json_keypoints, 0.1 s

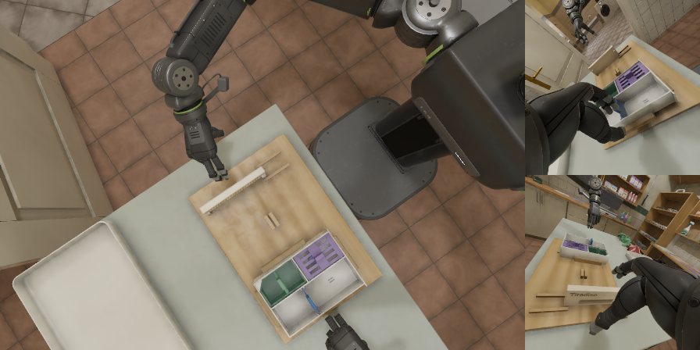R 518 -239 161, -17 33 -93, 52 83 20, 81, tips 13 -11 103, 20 89 104, 5 90 105, -9 34 56, -18 33 50. L 519 217 139, 0 0 -100, -13 99 0, 31, tips 13 -17 104, 20 -61 106, 5 -61 105, -8 -34 55, -18 -33 50. Base. Camera 517 -93 963, -6 -7 -100, -82 57 0
{"right": {"points": [538.8, -278.7, 272.3, 492.1, -280.4, 150.9, 544.7, -197.1, 171.1], "thumb": [12.6, -10.6, 103.2], "index": [19.8, 88.9, 104.3], "middle": [5.3, 89.6, 105.3], "ring": [-8.7, 33.7, 56.0], "little": [-17.9, 33.0, 50.1]}, "left": {"points": [518.0, 217.3, 258.5, 515.3, 242.3, 138.4, 522.0, 191.7, 138.6], "thumb": [12.5, -17.2, 104.4], "index": [20.2, -60.8, 105.6], "middle": [5.3, -61.0, 105.0], "ring": [-8.3, -33.9, 55.4], "little": [-17.8, -32.7, 50.3]}, "base": [0.0, 0.0, 0.000]}

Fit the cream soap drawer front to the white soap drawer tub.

{"right": {"points": [545.6, -210.3, 276.4, 519.8, -236.9, 151.7, 544.4, -140.5, 166.6], "thumb": [12.5, -10.3, 103.3], "middle": [4.8, 89.6, 105.3], "ring": [-8.7, 34.2, 56.1], "little": [-17.2, 32.8, 50.4]}, "left": {"points": [517.8, 217.8, 258.5, 515.0, 242.6, 138.4, 521.7, 191.9, 138.6], "index": [20.4, -60.2, 105.7], "middle": [5.3, -61.1, 105.0], "ring": [-8.3, -34.0, 55.1], "little": [-17.3, -32.9, 50.0]}, "base": [0.0, 0.1, 0.000]}
